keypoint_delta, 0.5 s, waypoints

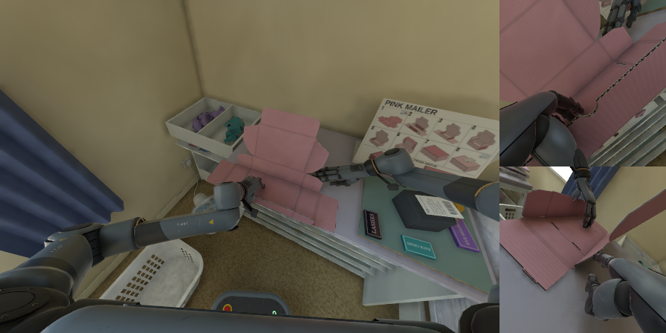R 374 588 410, -10 99 3, -96 -10 26, 50, tips 28 82 93, 33 143 96, 6 153 101, -22 144 97. L 17 589 362, 7 99 11, -52 14 -85, 96, tips 17 13 122, 29 -107 123, 6 -107 125, -18 -107 121. Base. Head 3 48. Camera 1362, 0 74 67, 100 0 0

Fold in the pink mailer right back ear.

R491500484496500501505501498t501500499i500500499m500500500r500500500 L500500500t500500500i500499500m500501500r500501500 B500500500 E501500
